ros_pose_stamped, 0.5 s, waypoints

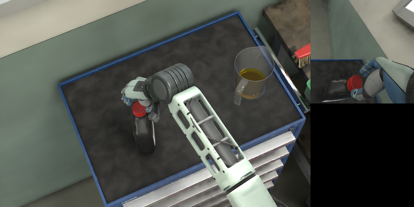R 442 -632 245, 0 0 -100, 65 -76 1, 43, tips 13 11 105, 18 67 106, 4 67 105, -10 67 102, -23 66 93. Camera 560 -18 1521, -11 -42 -90, -92 40 -7
pose: {position: {x: 0.4419, y: -0.6319, z: 0.2453}, orientation: {x: 0.939, y: 0.344, z: 0.002, w: 0.002}}
gripper: {position: 0.0432}
thumb: {thumb_x: 0.0129, thumb_y: 0.0111, thumb_z: 0.1047}
index: {index_x: 0.0175, index_y: 0.0669, index_z: 0.1055}
middle: {middle_x: 0.0036, middle_y: 0.0669, middle_z: 0.1055}
ring: {ring_x: -0.0102, ring_y: 0.0668, ring_z: 0.1020}
little: {little_x: -0.0229, little_y: 0.0658, little_z: 0.0932}

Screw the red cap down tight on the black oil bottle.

pose: {position: {x: 0.4421, y: -0.6319, z: 0.2320}, orientation: {x: 0.939, y: 0.344, z: 0.002, w: 0.002}}
gripper: {position: 0.0167}
thumb: {thumb_x: 0.0130, thumb_y: 0.0246, thumb_z: 0.1047}
index: {index_x: 0.0175, index_y: 0.0529, index_z: 0.1056}
middle: {middle_x: 0.0036, middle_y: 0.0528, middle_z: 0.1056}
ring: {ring_x: -0.0102, ring_y: 0.0530, ring_z: 0.1020}
little: {little_x: -0.0232, little_y: 0.0560, little_z: 0.0918}
